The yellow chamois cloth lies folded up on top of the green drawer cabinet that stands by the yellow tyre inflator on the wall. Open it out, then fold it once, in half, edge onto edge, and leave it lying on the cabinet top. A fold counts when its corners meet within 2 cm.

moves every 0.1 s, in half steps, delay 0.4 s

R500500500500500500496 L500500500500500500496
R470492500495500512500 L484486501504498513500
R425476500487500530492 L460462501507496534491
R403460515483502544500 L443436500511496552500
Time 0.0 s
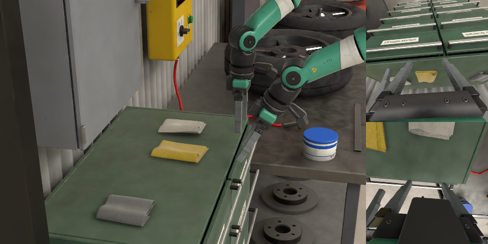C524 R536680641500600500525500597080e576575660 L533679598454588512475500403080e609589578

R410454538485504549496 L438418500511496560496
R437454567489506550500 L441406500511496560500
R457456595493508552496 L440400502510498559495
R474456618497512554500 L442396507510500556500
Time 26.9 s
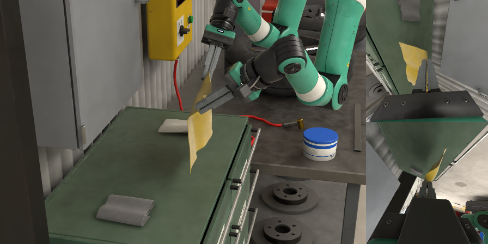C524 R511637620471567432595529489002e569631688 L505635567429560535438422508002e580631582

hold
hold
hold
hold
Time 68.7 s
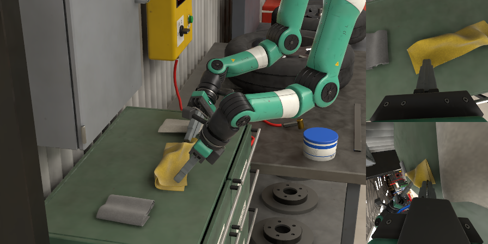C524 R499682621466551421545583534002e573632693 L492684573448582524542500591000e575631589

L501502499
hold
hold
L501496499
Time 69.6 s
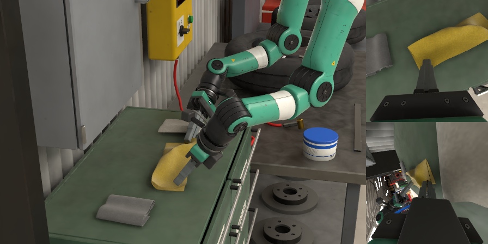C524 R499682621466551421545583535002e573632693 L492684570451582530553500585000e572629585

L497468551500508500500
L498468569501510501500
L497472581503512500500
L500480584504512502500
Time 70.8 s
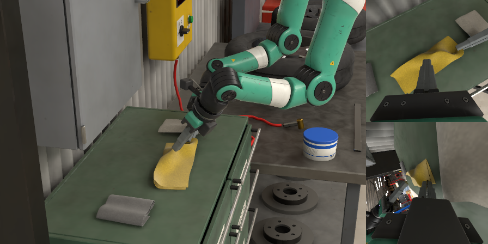C524 R499682621466551421545583535002e573632693 L491673596454581537563500578000e575631593

L500504545
L500502524
L503500506500502500500
L501500501
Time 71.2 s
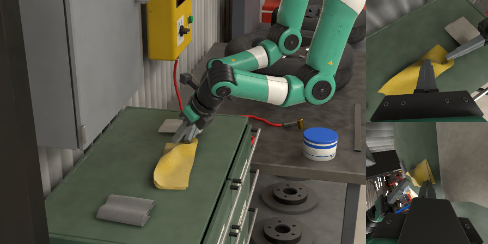C524 R499682621466551421545583535002e573632693 L490674608456580541568500573000e576632596

hold
hold
R504500502500500497500
R507494502497502494500
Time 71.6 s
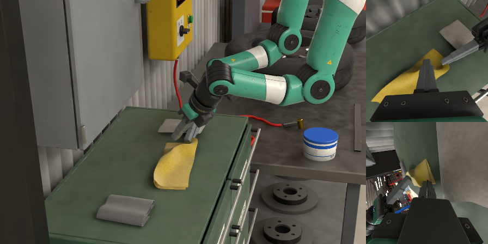C524 R499682621466551421545583535002e573632693 L490674613457579543570500571000e576632597

R508488500496504493500
R507484499495504494500
R506482497496504496500
R506482500495504494500
R506482500495504494500
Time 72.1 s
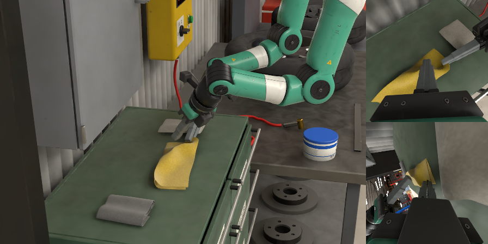C524 R500682621467551421547582534002e573632694 L490674613457579543570500571000e575632597

R506482500495504494500
R504488499
hold
hold
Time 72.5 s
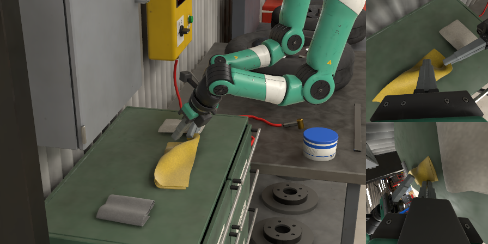C524 R501679621466550420550581530002e575633694 L490674613457579543570500571000e575632597

hold
L498508515496500496500
R500500500503500500500 L496516531492500494500
R501500501503498503500 L494522541489500491500
R503500500504496504500 L494524538489500491500
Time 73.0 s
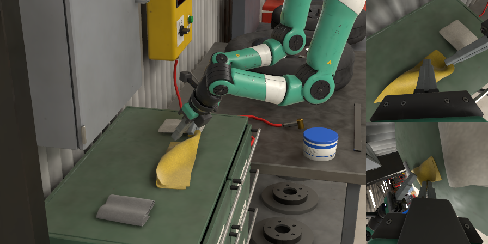C524 R501677621466550420552580528002e576633695 L490674613457579543570500571000e575632597

R504500499505496506500 L494524529492500491500
R504500499505494506500 L494524524493500493500
R507500499505494509500 L495524515
R508500500505492509500 L497526511497500497500
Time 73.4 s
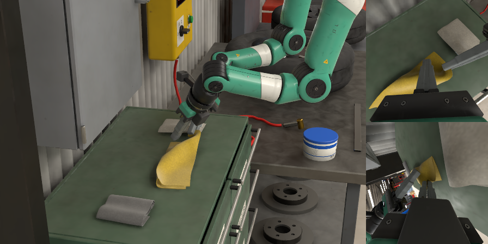C524 R501677621466550420552581529002e576633695 L489677618460583539570500571000e574632598

R510500499508490512500 L498524507497500497500
R511502498510488518500 L498520504
R514504498513484523500
R518508500515480529500
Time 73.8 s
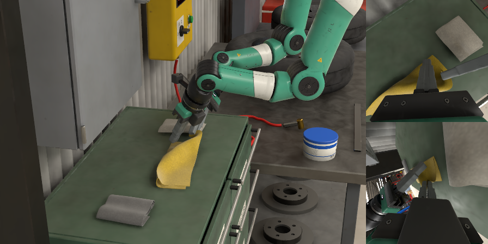C524 R502677621467551421547582533002e577633695 L488681622464586536570500571000e571631600

R517510501517478531500 L500504500
R517510501517478531500
R511510501516480526500
R506512500513482523500
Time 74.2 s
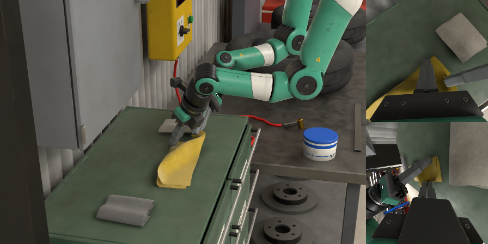C524 R504677621467553422535584542002e578633695 L488684622464587535570500571000e570630600

R503514500513484521500
R500514500512484519500
R499512501511488515500
R494510503507490510500
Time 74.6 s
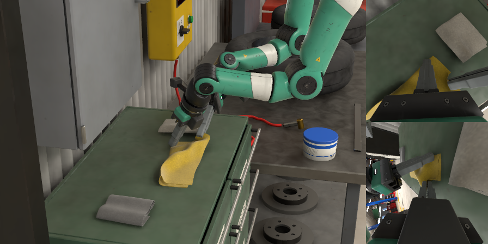C524 R507679621467555423514584553002e580634696 L488684622464587535570500571000e570630600

R490506504
R483502505
R477500507501500501500
R471500510
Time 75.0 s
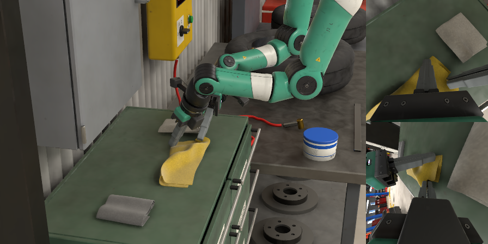C524 R507681621468556424500581559002e579633696 L488684622464587535570500571000e570630600

R473500508
R478502506
R487502504
R496504501
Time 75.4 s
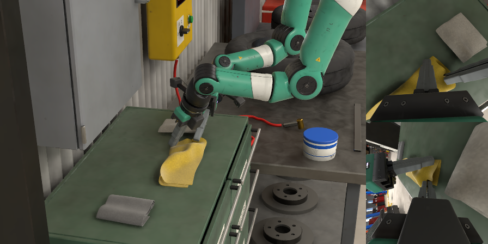C524 R504682622468556424497580560002e577633695 L488684622464586535570500571000e570630600

R500506500
R500508500
hold
hold
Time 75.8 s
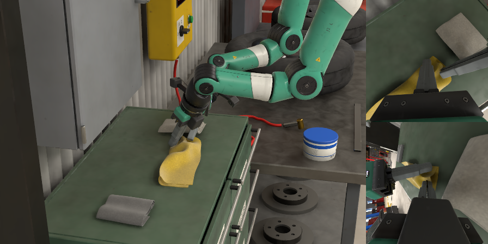C524 R500682623468556424497580560002e574632694 L488684622464586535570500571000e570630600

hold
L501492499501502501500
L503480497
R503506500 L506472495503504503500
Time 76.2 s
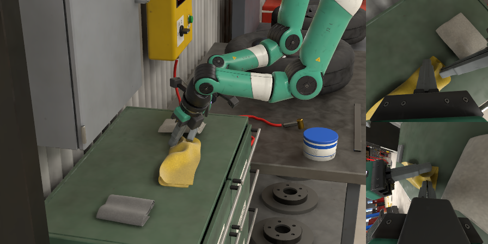C524 R500683623468556423497580560002e573632694 L488684622464586535570500571000e570630600

L507472493504504504500
R503508500 L513478491504504504500
L518482490504502504500
L519486488504502504500
L518492490505502503500
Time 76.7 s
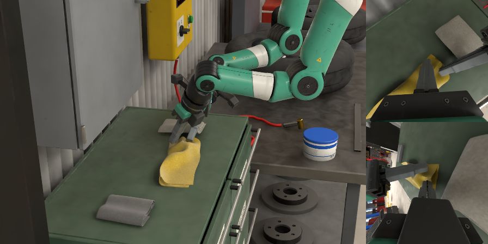C524 R500683623468556423497580560002e573632694 L488681622464586537571500570000e571631600

L512500495
L504508499
L500518503
L497524505
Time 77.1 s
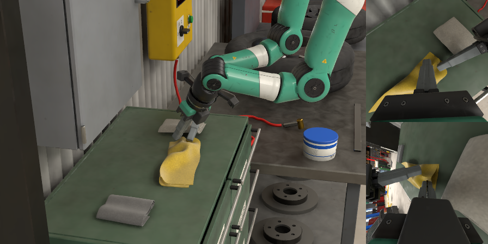C524 R500683623468556423497580560002e573632694 L491678620462584539572501569000e574631599

L495524507
L494522505
L490516504
L487514504
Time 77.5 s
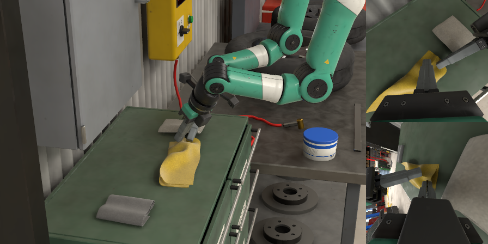C524 R500683623468556423497580560002e573632694 L492679620462583541573500569000e575632599

L484508503
L483506502
L481504503
L474502504
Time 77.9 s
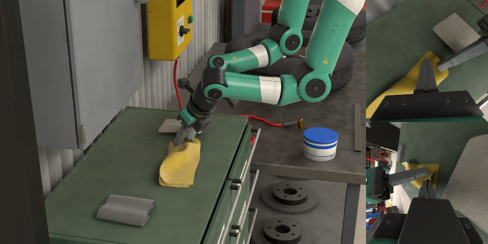C524 R500683623468556423497580560002e573632694 L491683621462583541573500569000e574632599

L471502507
L468502507
L468502507
L467502505
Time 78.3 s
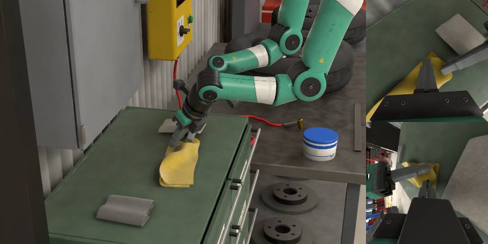C524 R499683623467556424497580560002e573632694 L487684621462583541573499569000e572631599

L467502505499500501500
L474500504
L480500502
L486500499
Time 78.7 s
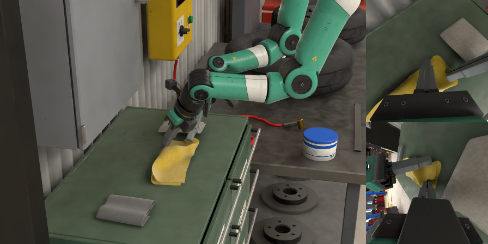C524 R499683623467556424497580560002e573632694 L482684622462583541573499569000e566629599

L492494497
L496486493501498501500
L502476490
L506468489503496503500
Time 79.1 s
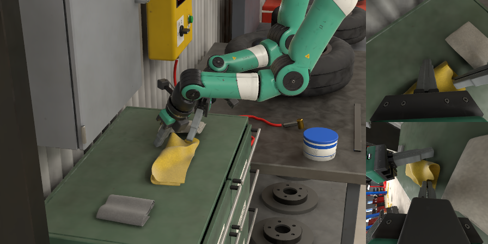C524 R499683623467556423497580560002e573632694 L477684623462583541573500568000e561627599

L509458486503496503500
L511456485504494502500
L509468489
L504484496501498501500
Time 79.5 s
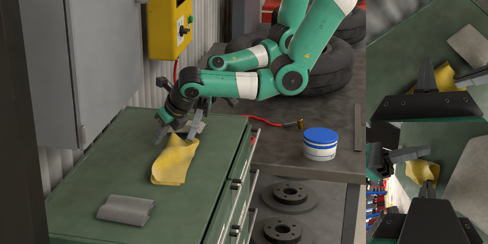C524 R500683623468556423497580560002e573632694 L477681622461583541572500569000e561627599

hold
hold
hold
L503496479501498499500
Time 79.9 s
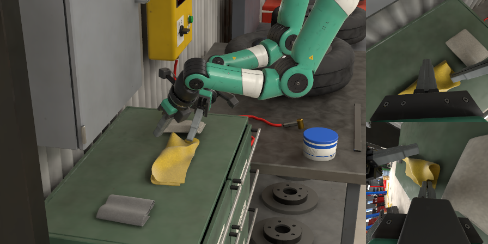C524 R500683623468556423497580560002e573632694 L478675619459581541570500571000e563628598

L505490461501494499500
L506488444501492499500
L509490441500492500500
L513496437500490500500
L516498434500490500500
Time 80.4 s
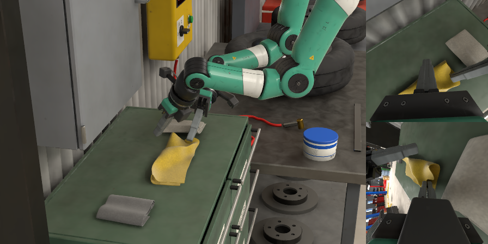C524 R500683623468556423497580560002e573632694 L478674619458581541570500571000e564628598

L521502427500488500500
L527504419499486499500
L536510414499484499500
L543516410497482497500
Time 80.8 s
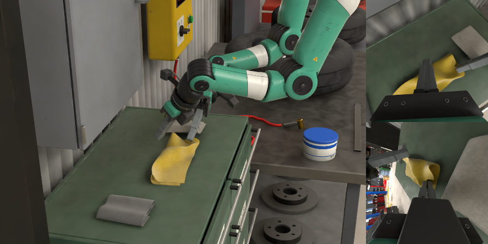C524 R500683623468556423497580560002e573632694 L479672608456581539566500575000e565628595

L541520414499484499500
L537522424497484497500
L526524445499488499500
L515526463499490499500
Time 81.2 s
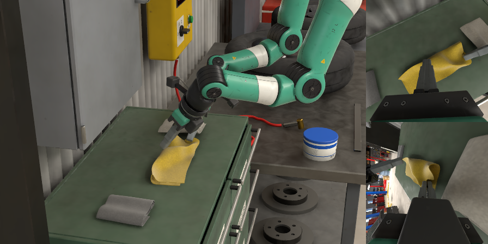C524 R500683623468556423497580560002e573632694 L484673595453581536560499580000e569630592

L506528476
L501530486499496499500
L499534490
L500536494
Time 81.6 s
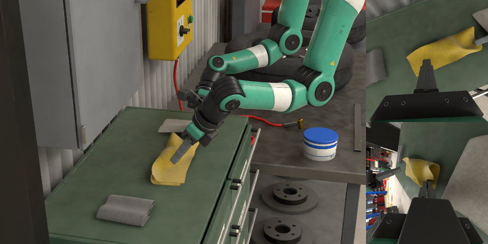C524 R500683623468556423497580560002e573632694 L490676581451582531552499585000e574631590

L500526497
hold
L503508500
hold
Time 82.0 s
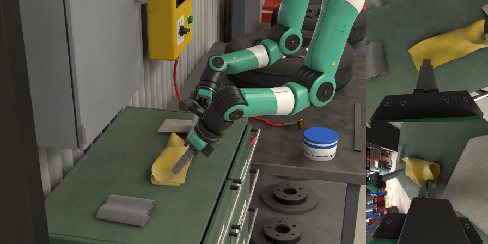C524 R500683623468556423497580560002e573632694 L491682578451582529550499587000e574631589

hold
L503506500
hold
L501504499
L500504497499502499500
L497504494500504500500
L495504491500506500500
L493504490500508500500
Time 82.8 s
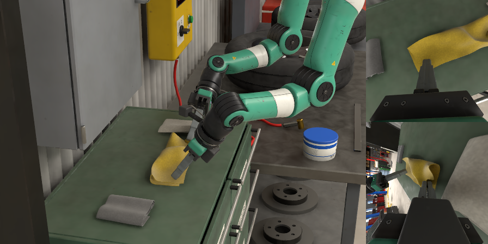C524 R500683623468556423497580560002e573632694 L490684577450582529550500587000e574630589

L493504490499508499500
L495504491499506499500
R504506502 L498506491499504499500
R504504502
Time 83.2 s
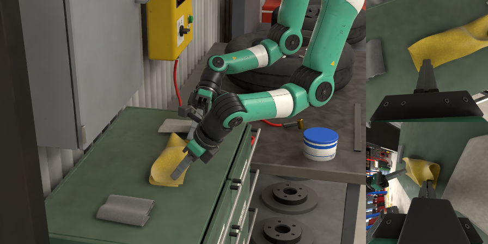C524 R500683623468556423497580560002e573632694 L490684576450582530551500586000e572630588

R504500502 L499506496
R504498502500500497500
R504496502499502496500
R501498504496508490500
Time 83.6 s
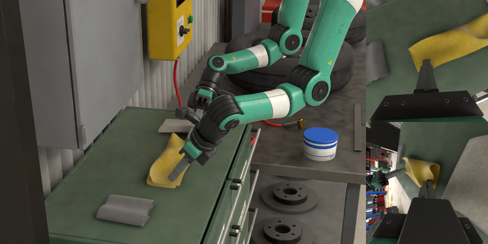C524 R500683623468556423497580560002e573632694 L488684575452582532555500584000e570629586

R501498507492512483500
R501500510487518474500
R502500511483522469500
R502500509487518477500
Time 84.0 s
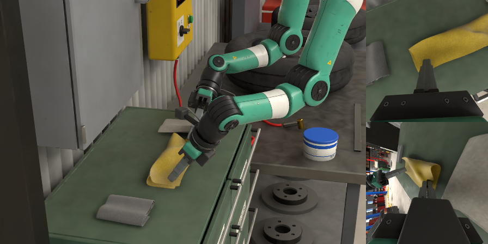C524 R500682623468556424498580560002e574632694 L488684575452582532555500583000e569628585

hold
hold
hold
R500496497500500500514
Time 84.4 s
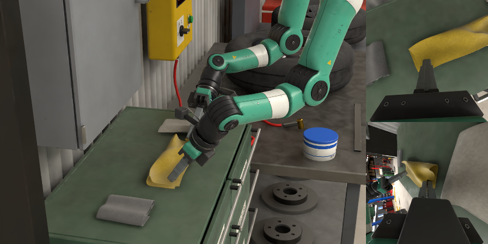C524 R500682624468555423515583554002e574633694 L488684575452582532555500583000e569628585

R497492494500500500516
R496490493
R497490494
hold
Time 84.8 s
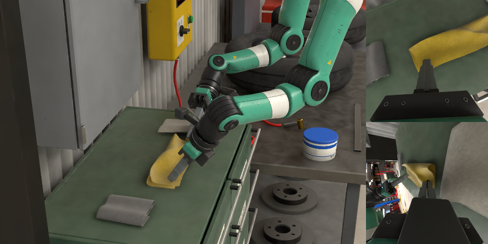C524 R500682624467555423521584550002e574633695 L488684575452582532555500583000e569628585

hold
R503500503
R505500509
R508500517
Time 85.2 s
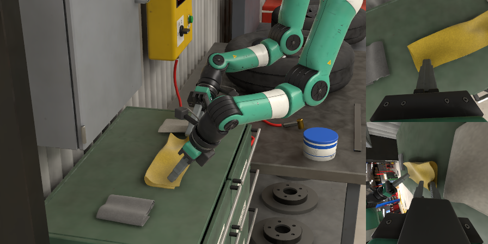C524 R500680623467555423521584550018e574633694 L488684574452582532555500583000e569628585

R511498525
R511496528
R513496529
R510488529500502497500
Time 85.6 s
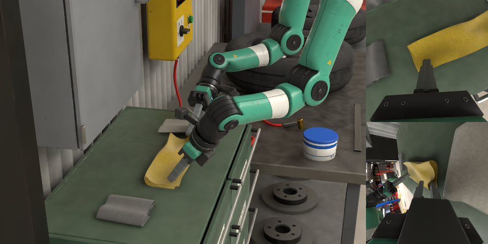C524 R500680624467555423521584550018e575633695 L488684574452582532555500583000e569628585

R511480525500504492500 L503504500
R509470522501508486500 L503498500
R508464517501510483500 L503488500
R509460513498514480500 L501474501
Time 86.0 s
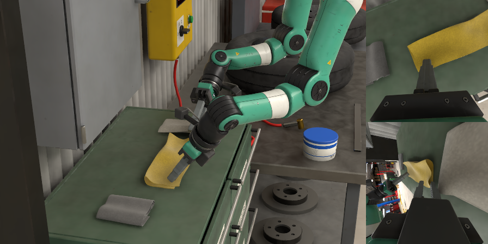C524 R502680629467555423521584550018e578633696 L488684574452582532555500583000e569628585

R508460509498516477500 L500462500
R508460506497518473500 L506456497
R507460505497520470500 L513456496
R508460503496524469500 L526456493
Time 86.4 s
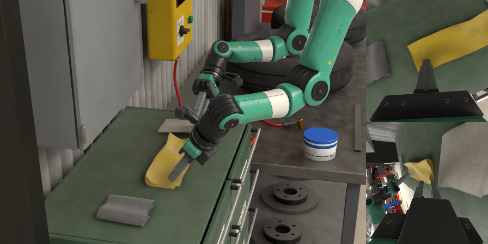C524 R504674633468558425531581549018e580634698 L488683574452582532555500583000e569629585

R508460500496526466500 L536456492
R510460499495530461500 L547452487
R509460498495530461500 L552454486
R506472500496524471500 L539466489
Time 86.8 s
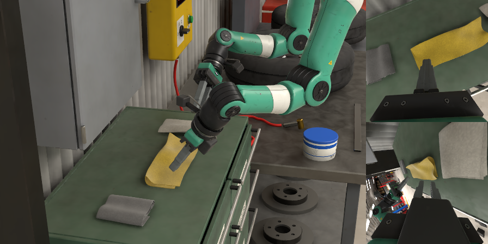C524 R505667634469562427549576544018e581634698 L490675574452582531555500584000e570629585

hold
hold
hold
hold
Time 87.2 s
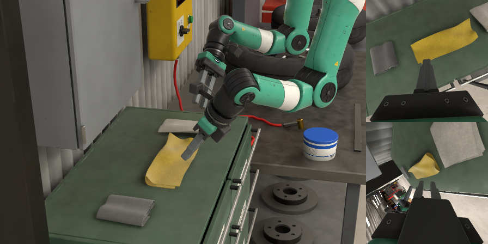C524 R507660634471566431571563531018e579634697 L498667572452582531555500584000e574630586

L489522499499492499500
L477544502499484499500
L472560501499478496500
L472560501499478496500
L476554500497480497500
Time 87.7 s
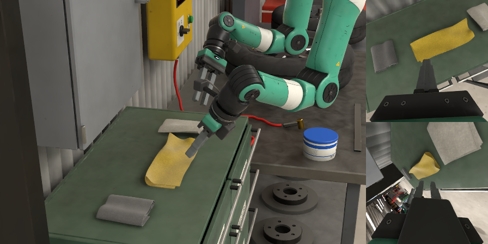C524 R507659634471567432574561528018e579633697 L499666571452582532555500583000e575630586

L483548502499484499500
L489542502499486499500
L491536502497490497500
L494528503497492497500
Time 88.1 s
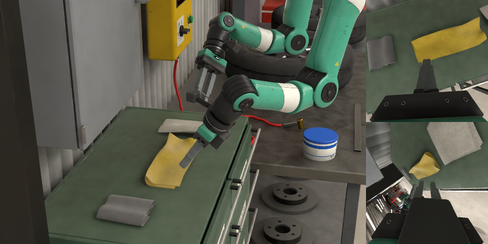C524 R507659634471567432574561528018e579633697 L495674571451583526546499589000e575631588

L496520501
L494512500
L492506500
L492506500
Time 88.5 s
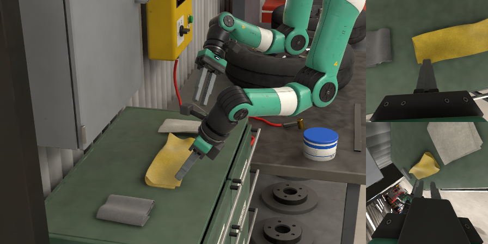C524 R507659634471567432574561528018e579633697 L492682572450584521538499592000e575631589

L492506500500502500500
L492506497501504499500
L490506495
L493506495500504497500
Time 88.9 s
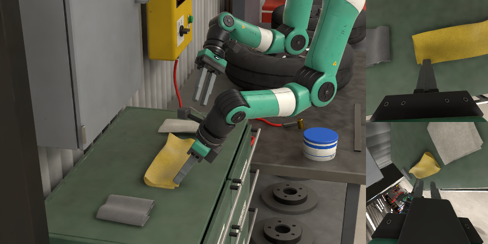C524 R507659634471567432574561528018e579633697 L491684572450585519536500593000e574631589

L496504498
L499500499500502500500
L500492500
L500480500500500503500
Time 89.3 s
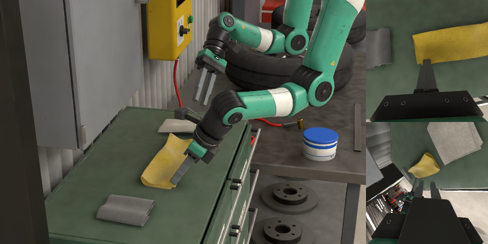C524 R507659634471567432574561528018e579633697 L489684571451584521538499593000e572630588

L501468499500500503500
L507462499500502503500
L514456498503504503500
L530452497503506503500
